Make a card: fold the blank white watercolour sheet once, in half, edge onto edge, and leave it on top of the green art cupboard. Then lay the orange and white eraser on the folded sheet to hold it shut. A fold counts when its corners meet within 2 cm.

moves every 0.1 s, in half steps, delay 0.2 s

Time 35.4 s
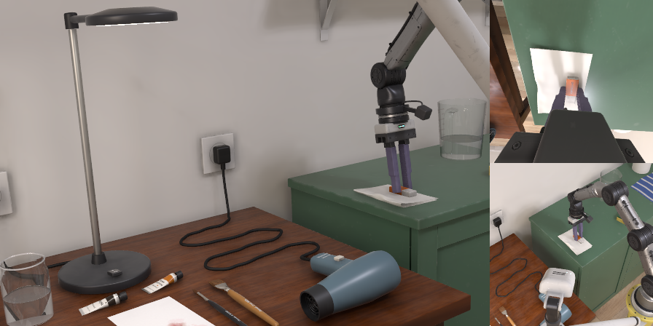C513 R584601575509598485586500551025e604493535

R500488500
R500468500
R499442504
R496420508
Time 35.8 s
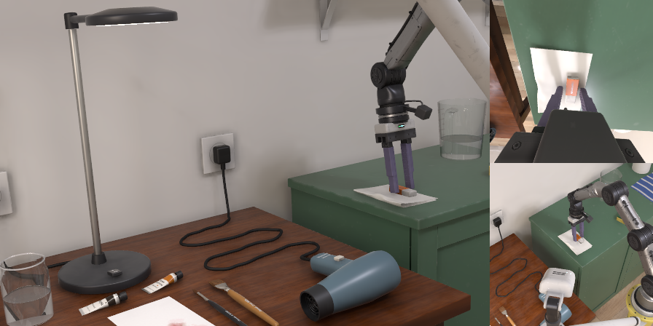C513 R584600575509598485586500551034e604492534

R493412511
R492414513
R493432511
R494452508
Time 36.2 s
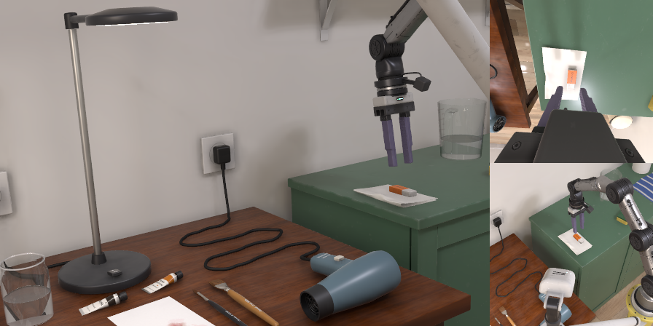C513 R583584577509599485586500551034e606485530

R497472505
hold
hold
hold
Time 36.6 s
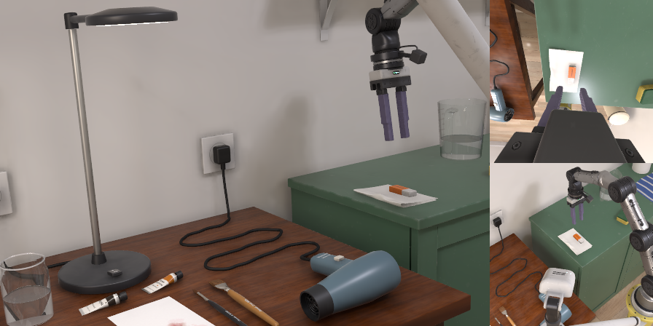C513 R582573579509598485586500551034e607483528

hold
hold
hold
hold
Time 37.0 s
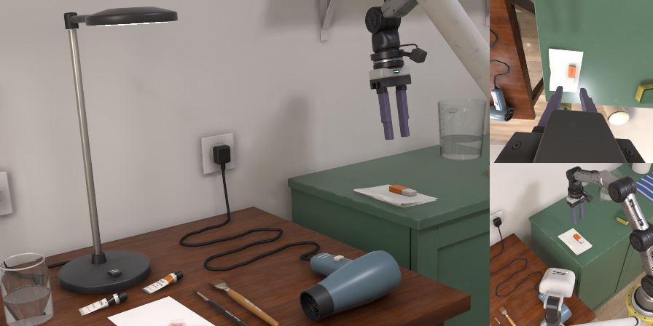C513 R582573579509598485586500551034e607483528

hold
hold
hold
hold
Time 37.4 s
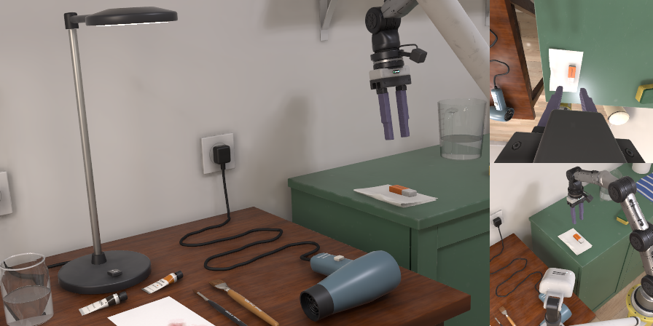C513 R582573579509598485586500551034e607483528

done
